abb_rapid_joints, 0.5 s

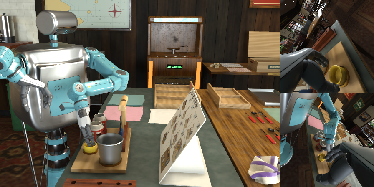R joints 109 80 -85 114 125 -78 -45, 377 -299 263, 0 0 -100, 17 99 0, 50, tips 16 14 125, 21 80 126, 4 79 125. L joints 79 -3 -91 92 33 -85 60, 454 -115 79, 14 20 -97, -85 53 -1, 66, tips 15 -6 124, 21 -87 125, 4 -88 126. Torso joints 325. Base. Camera 1290 -779 601, -61 74 -28, 77 64 1
T_ROB_R: MoveAbsJ [108.8,80.3,-85.2,113.7,124.7,-78.2,-45.0], vmax, fine, tool0;
T_ROB_R: g_MoveTo 50.1;
T_ROB_R: Set_thumb [15.6,14.2,124.6];
T_ROB_R: Set_index [20.7,79.5,125.7];
T_ROB_R: Set_middle [4.1,79.1,125.1];
T_ROB_L: MoveAbsJ [79.1,-3.4,-90.8,92.0,33.2,-85.0,60.0], vmax, fine, tool0;
T_ROB_L: g_MoveTo 66.1;
T_ROB_L: Set_thumb [14.6,-6.2,124.2];
T_ROB_L: Set_index [21.1,-87.1,125.3];
T_ROB_L: Set_middle [4.0,-87.5,125.6];
Set_torso [325.2];
Set_base [0.0,0.0,0.0];

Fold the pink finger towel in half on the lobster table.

T_ROB_R: MoveAbsJ [108.8,80.3,-85.1,113.7,124.8,-78.2,-45.0], vmax, fine, tool0;
T_ROB_R: g_MoveTo 50.3;
T_ROB_R: Set_thumb [15.7,14.3,124.6];
T_ROB_R: Set_middle [4.1,78.9,125.0];
T_ROB_L: MoveAbsJ [85.5,-3.5,-86.3,94.5,39.9,-89.4,58.6], vmax, fine, tool0;
T_ROB_L: g_MoveTo 66.8;
T_ROB_L: Set_thumb [14.7,-6.0,124.2];
T_ROB_L: Set_index [21.1,-87.4,125.2];
T_ROB_L: Set_middle [4.0,-87.7,125.6];
